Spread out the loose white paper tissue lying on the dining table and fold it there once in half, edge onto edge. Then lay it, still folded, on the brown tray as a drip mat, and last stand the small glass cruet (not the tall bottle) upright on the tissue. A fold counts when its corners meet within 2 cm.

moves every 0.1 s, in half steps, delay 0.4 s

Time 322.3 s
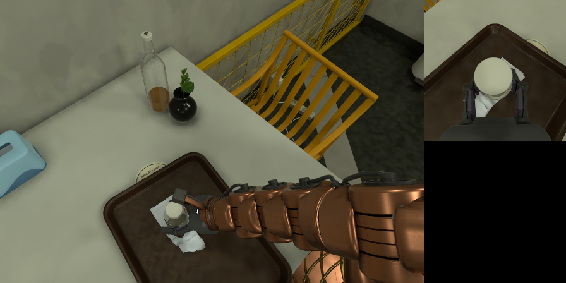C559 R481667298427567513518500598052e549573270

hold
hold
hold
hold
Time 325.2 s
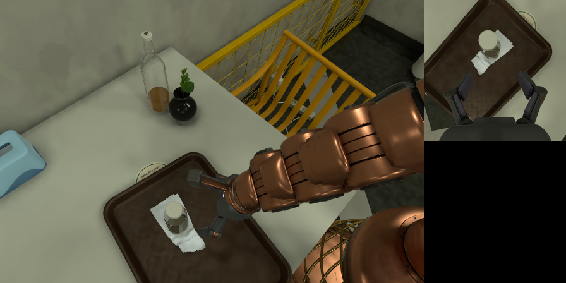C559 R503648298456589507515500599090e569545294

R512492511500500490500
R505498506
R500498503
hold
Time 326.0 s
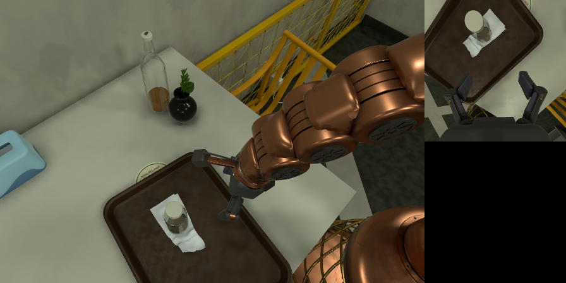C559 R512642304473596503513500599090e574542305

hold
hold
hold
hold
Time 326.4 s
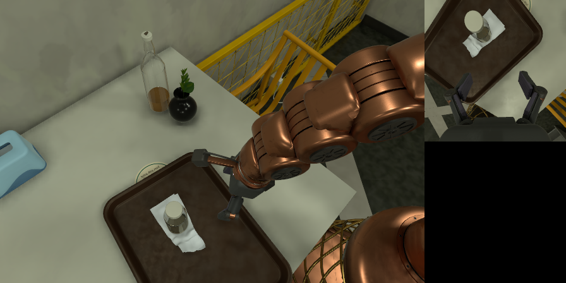C559 R512642304473596503513500599090e574542305

hold
hold
hold
hold
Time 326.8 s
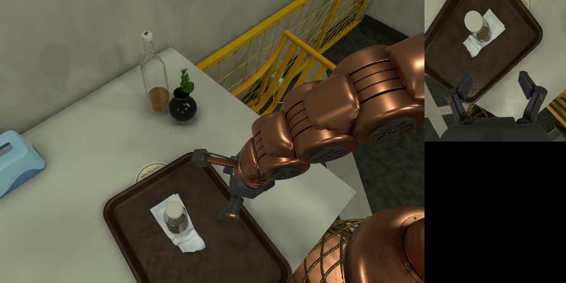C559 R512642304473596503513500599090e574542305

done
